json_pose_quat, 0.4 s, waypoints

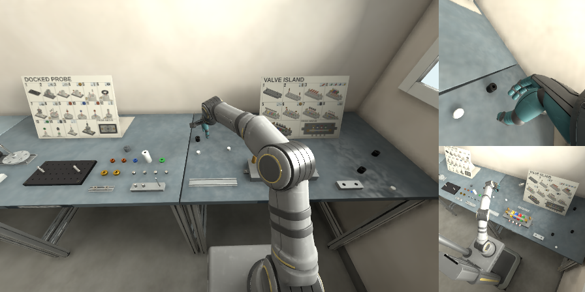R 599 201 81, 0 0 -100, 97 25 0, 40, tips 13 13 105, 18 65 105, 3 65 105. Base. Camera 22 156 551, 72 -2 -70, -3 -100 0
{"arm": {"position": [0.599, 0.201, 0.081], "rotation": [0.000, 0.613, 0.790, -0.001], "gripper": 0.040, "thumb": [0.013, 0.013, 0.105], "index": [0.018, 0.065, 0.105], "middle": [0.003, 0.065, 0.105]}, "base": [0.000, 0.000, 0.000]}

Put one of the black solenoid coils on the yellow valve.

{"arm": {"position": [0.635, 0.249, 0.067], "rotation": [0.003, 0.613, 0.790, 0.003], "thumb": [0.012, 0.013, 0.105]}}
